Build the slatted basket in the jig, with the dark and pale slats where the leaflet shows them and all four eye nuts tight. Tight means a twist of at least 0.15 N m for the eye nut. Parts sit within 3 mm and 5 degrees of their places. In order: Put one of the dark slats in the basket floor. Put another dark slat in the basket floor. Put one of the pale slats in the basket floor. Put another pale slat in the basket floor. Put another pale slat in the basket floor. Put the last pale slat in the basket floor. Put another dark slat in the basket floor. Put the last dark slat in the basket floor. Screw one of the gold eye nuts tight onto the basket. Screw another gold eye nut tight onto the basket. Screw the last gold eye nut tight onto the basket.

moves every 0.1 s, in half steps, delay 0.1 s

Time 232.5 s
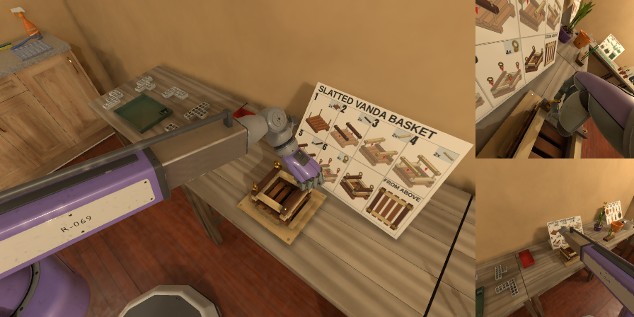C547 R531651360500600501561501420000t518539603i519558604m507536587r492531578l482532570e491596364

R500502503497532500500t501491503i499504500
R500502500497460500500t501488503i498508501
R501500496499412502500t500485502i498512501
R502496497499390502500t498490500i498511501
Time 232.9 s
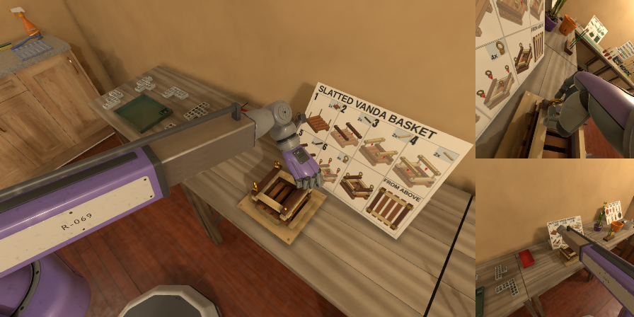C547 R531651360500600500564500423006t519529606i518564604m507536586r492531578l482532570e492597366

R504498498500382500500t498496499
R502500497501380498500t499500498i500502500
R502498497501386498500
R504496498504394498500
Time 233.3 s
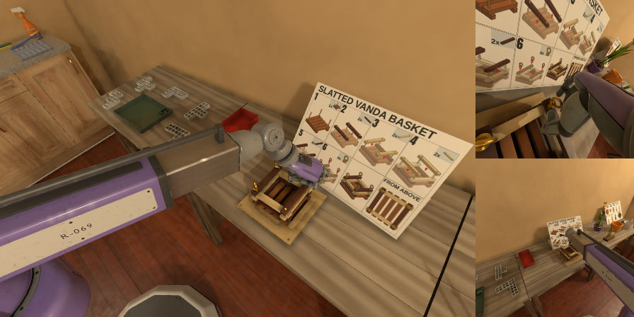C547 R531651360499600499600501497016t517523605i517572605m507536586r492531578l482532570e483596347

R504496498504400498500
R504498498503400500500
R503498500503398500500t500501500i500498500
R502498501503392500500t500505500i500495500
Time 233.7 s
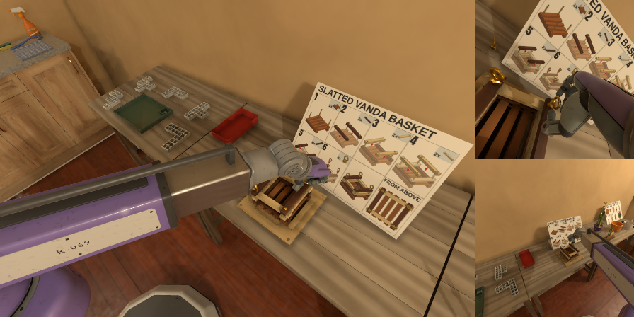C547 R532651360500600498575501566016t518523604i517572605m507536587r492531578l482532570e490596331

R502498501502384501500
R502498501503380502500t500504500i501495500
R500498503503380502500t500502500i501495500
R500498503503378502500t500502500i501495500
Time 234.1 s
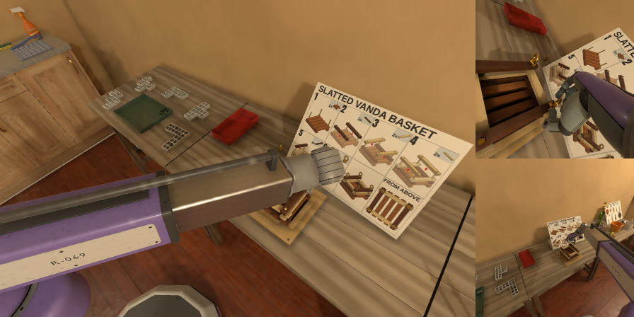C547 R532651361501600499501501600008t518528604i518566605m507536587r492531578l482532570e509596325

R499498504500380503500t500502500i500495499
R498498503500390503500t500503500i500495499
R496498502500410503500t500503500i501495499
R498498499500444503500t500504500
